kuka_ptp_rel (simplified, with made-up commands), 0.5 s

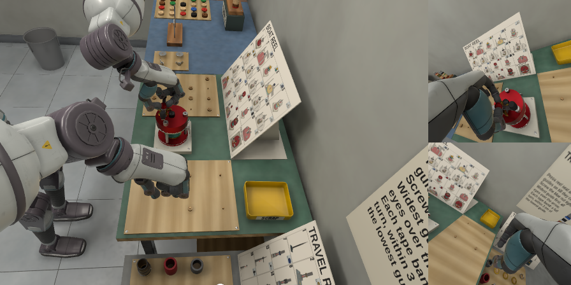R joints 109 68 -123 122 41 -52 76, 602 -315 189, 0 0 -100, 100 -1 0, 11, tips 22 36 153, 23 80 155, 9 55 92. L joints 82 27 -98 114 38 -101 118, 580 -2 142, 0 0 -100, -87 -49 0, 2, tips 23 -41 132, 29 -74 134, 9 -54 89. Torso joints 559. Base. Camera 643 -603 728, 11 62 -78, 99 -7 8

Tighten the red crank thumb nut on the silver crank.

R: PTP_REL {A1 -0.10, A2 -0.05, A3 -0.05, A4 -0.23, A5 0.08, A6 0.21, A7 -0.08}
R: GRIP(11.4)
L: PTP_REL {A1 5.62, A2 9.60, A3 -6.52, A4 4.00, A5 -3.83, A6 33.02, A7 -34.82}
L: GRIP(0.0)
L: SET_thumb({thumb_x 0.4, thumb_y 6.3, thumb_z 4.0})
L: SET_index({index_x -1.6, index_y -6.7, index_z 4.6})
L: SET_middle({middle_x 0.5, middle_y 0.4, middle_z -6.2})
